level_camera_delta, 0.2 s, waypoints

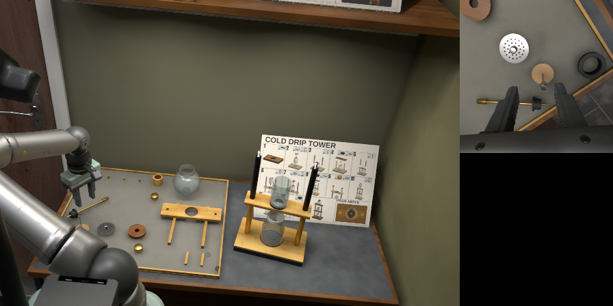R -371 967 1041, 1 100 0, -61 1 -80, 41. Base. Camera 1910, 5 59 81, 100 -8 0

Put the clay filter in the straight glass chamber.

R477522507500500501501 B500500500
